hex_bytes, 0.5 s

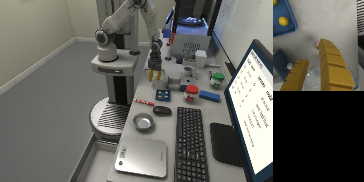R 118 610 897, 0 100 0, -98 0 20, 42. Camera 1397, 0 63 78, 100 0 0

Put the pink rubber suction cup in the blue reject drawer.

80380187F800800800975
